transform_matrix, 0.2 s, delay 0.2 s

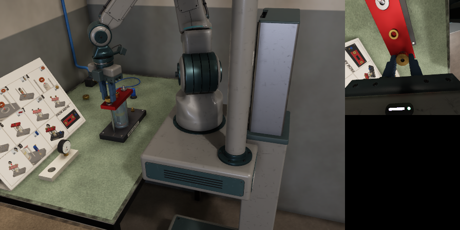R 394 -31 168, 1 1 -100, -97 23 -1, 27. Base. Camera -162 836 671, 30 -81 -50, -95 -32 -5
matrix: -0.229 -0.973 0.008 0.394 -0.973 0.229 0.010 -0.031 -0.012 -0.006 -1.000 0.168; gripper: 0.027
base: 0.000 0.000 0.000

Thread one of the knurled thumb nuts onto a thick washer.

matrix: -0.227 -0.974 0.008 0.394 -0.974 0.227 0.010 -0.031 -0.012 -0.005 -1.000 0.168; gripper: 0.042
